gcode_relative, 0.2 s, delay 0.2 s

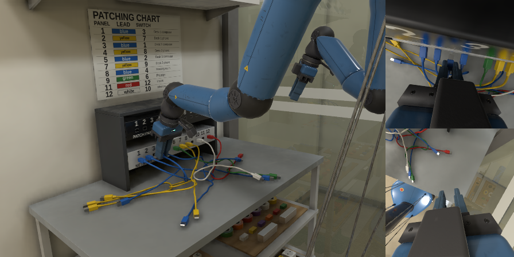R 384 -340 264, 39 8 -92, 57 -81 17, 24. L 633 112 107, 38 0 -93, 1 -100 0, 14. Base. Camera -139 761 437, 67 -70 -24, -73 -69 -4

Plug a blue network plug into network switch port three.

T2 G91 G1 X6.9 Y-0.1 Z0.0 A0.0 B0.0 C0.0 S0.2
